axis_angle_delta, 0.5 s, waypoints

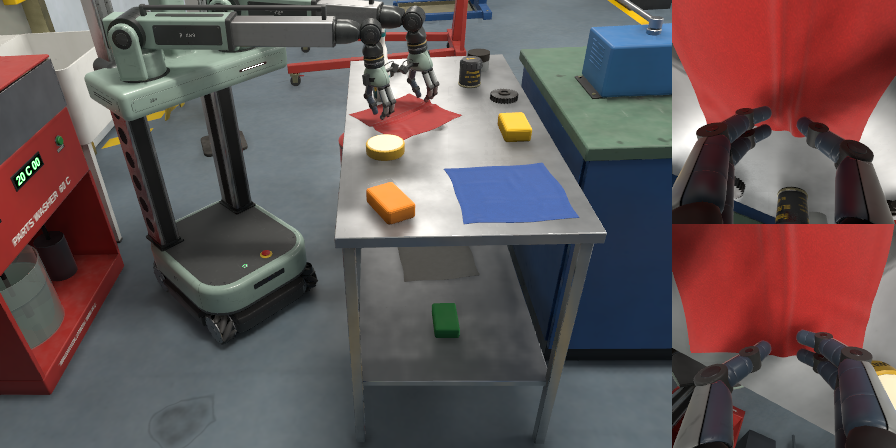R 558 322 848, 5 8 -100, 100 -8 4, 28, tips 0 -23 145, 12 22 147, -12 22 146. L 572 508 847, 7 13 -99, -100 7 -6, 28, tips 0 23 146, 12 -22 147, -12 -22 147. Camera 1688 -819 1553, -63 52 -57, 67 74 -6

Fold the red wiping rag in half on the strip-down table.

right position: -0.8 0.0 -1.9; rotation: -0.78 0.10 -0.61 3.3; gripper: 1.9; thumb: 0.0 0.4 -0.1; index: 0.0 -0.4 0.0; middle: 0.0 -0.3 -0.1
left position: 0.0 -0.1 -1.8; rotation: 0.04 -0.55 -0.83 1.8; gripper: 1.8; thumb: 0.0 -0.5 -0.1; index: 0.0 0.5 -0.1; middle: 0.0 0.5 -0.1
